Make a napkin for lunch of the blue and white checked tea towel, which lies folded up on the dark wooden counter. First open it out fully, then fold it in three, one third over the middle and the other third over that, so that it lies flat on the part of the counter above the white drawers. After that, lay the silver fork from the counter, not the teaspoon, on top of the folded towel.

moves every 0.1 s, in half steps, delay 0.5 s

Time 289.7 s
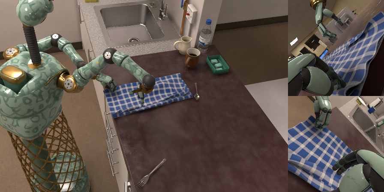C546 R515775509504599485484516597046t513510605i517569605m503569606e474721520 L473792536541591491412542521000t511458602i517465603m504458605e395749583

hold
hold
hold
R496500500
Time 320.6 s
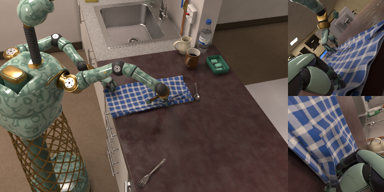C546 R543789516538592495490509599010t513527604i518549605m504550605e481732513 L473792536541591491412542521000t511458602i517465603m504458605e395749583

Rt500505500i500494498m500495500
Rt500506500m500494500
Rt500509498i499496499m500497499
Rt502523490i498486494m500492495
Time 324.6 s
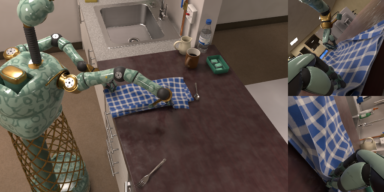C546 R547790515540592502490502600000t513534605i518541605m504540606e483736509 L473792536541591491412542521000t511458602i517465602m504458605e395749583

R492496493490502501500t500496500i500503501m500502500
R492496493490502501500t500492500i500507500m500507500
R491496495490502501500i500505500m500505500
hold
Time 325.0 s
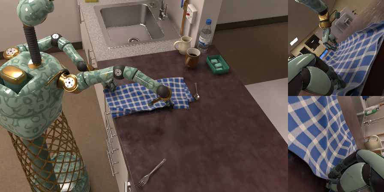C546 R546789514539592494492510599008t513530605i518550605m503551605e483735511 L473792536541591491412542521000t511458602i517465602m504458605e395749583

hold
hold
hold
hold
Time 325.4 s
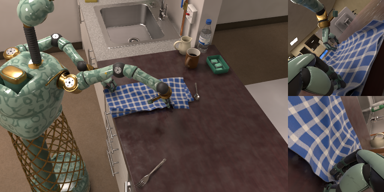C546 R546788512538591486494518598023t513522605i518557605m503557605e482734514 L473792536541591491412542521000t511458602i517465602m504458605e395749583

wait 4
R478478499497502505500t500498500i500502500m500502500
R457460499493502512500t500497500i500503500m500503500
R432468494492502518500t500497500i500503500
R413486488494502524500
R407496487494502527500
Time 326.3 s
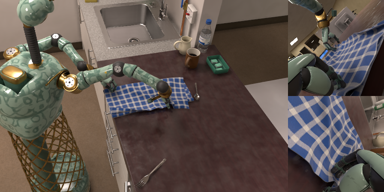C546 R545788512538591485494519598029t513518604i518560605m503560605e482734514 L473792536541591491412542521000t511458602i517465602m504458605e395749583

R407500487493502526500e478476522
R419506485494502524500
R434512483496502519500
R445520480497502514500
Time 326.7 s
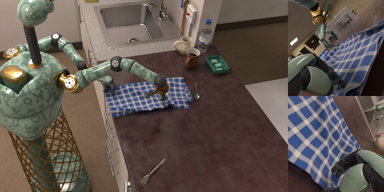C546 R535782511528594480493523597034t513516604i518563605m503563605e477726520 L473792536541591491412542521000t511458602i517465602m504458605e395749583

R450524479498502512500
R453520478500502509500
R456512476499502506500
R458506477
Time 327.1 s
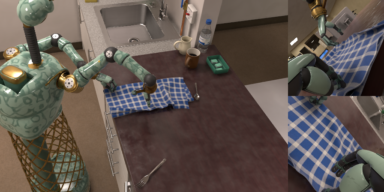C546 R516783508511596476491525596035t513515604i518563605m503563605e472721524 L473792536541591491412542521000t511458602i517465602m504458605e395749583

R461502476
R460500478
R457500478
R459500479
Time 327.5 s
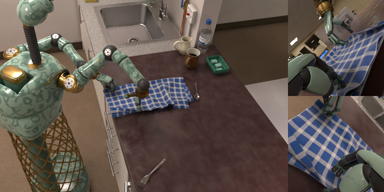C546 R506788503503597475491525596035t513515604i518563605m503563605e471720525 L473792536541591491412542521000t511458602i517465602m504458605e395749583

R459500479
R456498480
R458498481
R458498481
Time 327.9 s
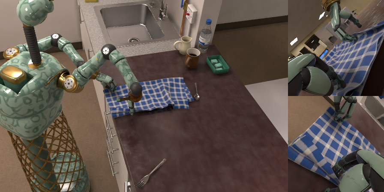C546 R497788498503597474491526596035t513515604i518563605m503563605e469718524 L473792536541591491412542521000t511458602i517465602m504458605e395749583

R458498481
R461498480
R466498479
R478494478
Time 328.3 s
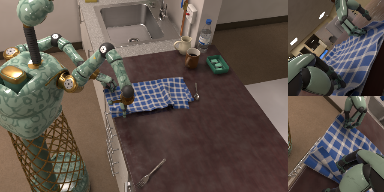C546 R488788494503597474491526596035t513515604i518563605m503563605e467715523 L473792536541591491412542521000t511458602i517465602m504458605e395749583

R489486478
R497470480
R501460487
R501472494
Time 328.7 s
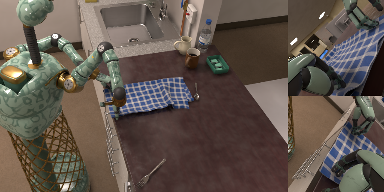C546 R480788490503597474491526596035t513515604i518564605m503563605e466714521 L473792536541591491412542521000t511458602i517465602m504458605e395749583

hold
hold
hold
hold
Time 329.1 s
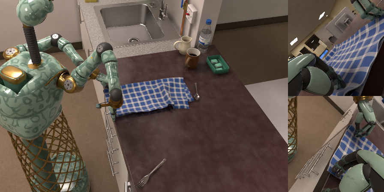C546 R479783485503597474491526596035t513515604i518564605m503563605e465712520 L473792536541591491412542521000t511458602i517465602m504458605e395749583

hold
R498500499
R500500500
hold
hold
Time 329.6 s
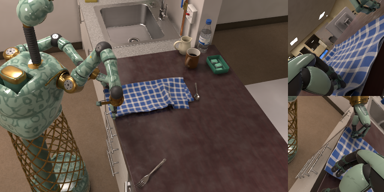C546 R479781485502597474491526596035t513515604i518564605m503563605e465712520 L473792536541591491412542521000t511458602i517465602m504458605e395749583

R497500498
R501500498t500505500i500496500m500496500
R515496502503508499500t500506500i500495500m500495500
R534492505507518499500i500495500m500495500
R550490509510526499500t500505500i500495500m500495500
R562488512511530497500t500504500i500495500m500495500
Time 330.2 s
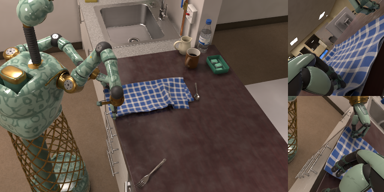C546 R480781485502597474491526596035t513515604i518564605m503563605e465712520 L473792536541591491412542521000t511458602i517465602m504458605e395749583

R567486512511532497500t500504500i500495500m500495500
R567486512512534495500t500504500i500495500m500495500
R567488512512534495500t500504500i500495500m500495500
R567488512512534495500t500504500i500495500m500495500
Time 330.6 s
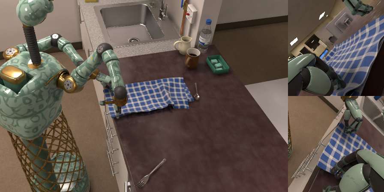C546 R487779486500598478503522598024t513521604i518558605m503558605e468714518 L473792536541591491412542521000t511458602i517465602m504458605e395749583

R563492515513534493500t500504500i500495500m500495500e513510480
R559496517515534490500t500504500i500495500m500495500
R555498520514532487500t500505500i500494500m500495500
R555500521514532487500t500505500i500494500m500494500
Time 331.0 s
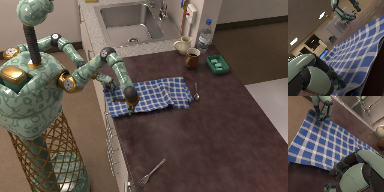C546 R503777489497599487527513595013t513526604i518552605m504552605e471717515 L473792536541591491412542521000t511458602i517465602m504458605e395749583

R555500521514532487500t500505500
R555500521513532485500t500505500
R553502520513532485500t501509497i499492497m500496498
R553502520512532486500t502518492i499487494m500494496
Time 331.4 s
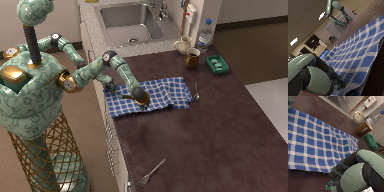C546 R517776494500600498551502586003t513531605i518546606m504546606e473718512 L473792536541591491412542521000t511458602i517465602m504458605e395749583

R555502521514532487500t501510496i499492497m500497498
R554502523514532487500t501506498i498496498m500499499
R554506523512532486500t501500500i497500500m501501501
R554512526509532484500t501502499i499497499m501500500
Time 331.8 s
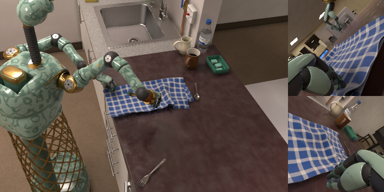C546 R530776499510599507569488571000t513535605i518543606m503541605e474720513 L473792536541591491412542521000t511458602i517465602m504458605e395749583

R557518530507532483500i500497499
R559520530507532483500t501503499
R557522530505532482500
R552524529505530482500
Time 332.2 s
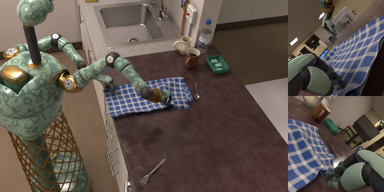C546 R544777504521597513583475551000t512537604i518542605m503541605e476723516 L473792536541591491412542521000t511458602i517465602m504458605e395749583

R539520524505524487500
R526514515503518490500i500498499
R512506507t500503499
hold
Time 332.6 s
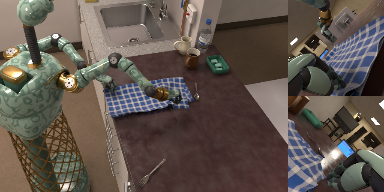C546 R558781511535593511589463529000t512536604i518542605m504541605e478728521 L473792536541591491412542521000t511458602i517465602m504458605e395749583

Rt500502499
hold
hold
hold
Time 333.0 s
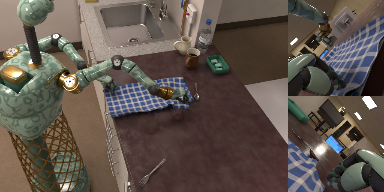C546 R566785515543590508589456516000t512536604i519542605m504541605e480733524 L474792536541591491412542521000t511458602i517465602m504458605e395749583

hold
R493498501
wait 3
R499514502
R503528506
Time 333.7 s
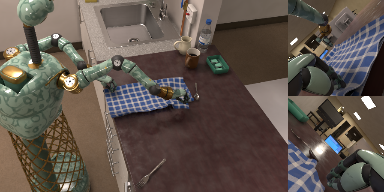C546 R566784515543590508589456516000t512536604i519542605m504541605e480733524 L473792536541591491412542521000t511458602i517465602m504458605e395749583

R503530506
R500524504
R496520500
R496516500t501509497i499492497m500496499
R506508506t503522489i497483492m500491496
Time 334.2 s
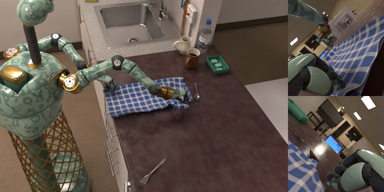C546 R566787515543590508589456516000t512536604i519542605m504541605e481736524 L473792536541591491412542521000t511458602i517465602m504458605e395749583

R517504510t505532480i496475486m501487493
R524502511t506532479i496476485m501487492
R525502512t507530480i496479486m502489493
R524502511t507529481
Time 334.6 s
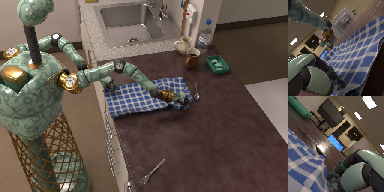C546 R567792516543590508589456516000t512536604i519542605m504541605e482739524 L473792536541591491412542521000t511458602i517465602m504458605e395749583

R520500509i497480487
R510500506
hold
hold
